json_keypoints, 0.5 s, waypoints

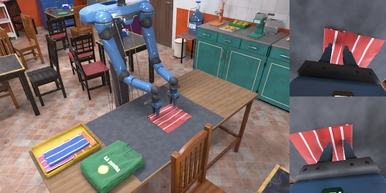R 555 -121 858, 1 0 -100, -100 0 -1, 36. L 560 79 859, 1 0 -100, 100 0 1, 36. Base. Camera 1590 -1090 1981, -64 53 -56, 66 75 -3
{"right": {"points": [553.5, -120.6, 978.1, 583.0, -120.7, 858.4, 526.8, -120.8, 857.8]}, "left": {"points": [558.9, 79.4, 978.7, 588.2, 79.4, 859.0, 532.0, 79.4, 858.5]}, "base": [0.0, 0.0, 0.000]}

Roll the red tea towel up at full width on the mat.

{"right": {"points": [516.7, -120.9, 989.8, 553.2, -121.3, 872.1, 497.1, -121.5, 868.1]}, "left": {"points": [522.6, 79.2, 990.5, 558.4, 78.7, 872.6, 502.3, 78.7, 868.9]}, "base": [0.1, 0.0, 0.000]}
